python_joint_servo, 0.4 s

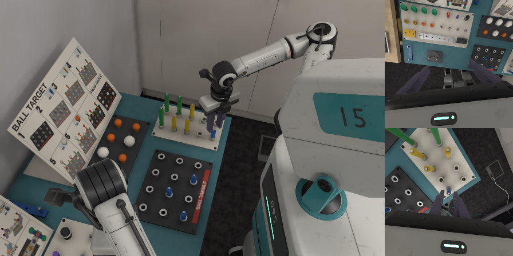R joints 68 119 -83 135 -92 74 -102, 209 -458 935, 1 0 -100, -88 -48 0, 29. L joints 121 14 -90 70 116 -107 60, 470 59 1216, 0 0 -100, 0 -100 0, 128. Torso joints 400. Camera 374 313 1949, -7 -60 -80, -100 4 6
right.servo_j([1.192, 2.083, -1.450, 2.361, -1.598, 1.287, -1.780])
right.gripper.move(0.029)
left.servo_j([2.107, 0.247, -1.569, 1.229, 2.030, -1.861, 1.052])
left.gripper.move(0.128)
torso.move(0.400)

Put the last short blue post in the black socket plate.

right.servo_j([1.172, 2.048, -1.549, 2.346, -1.684, 1.202, -1.751])
left.servo_j([2.110, 0.245, -1.568, 1.224, 2.031, -1.864, 1.050])
torso.move(0.398)
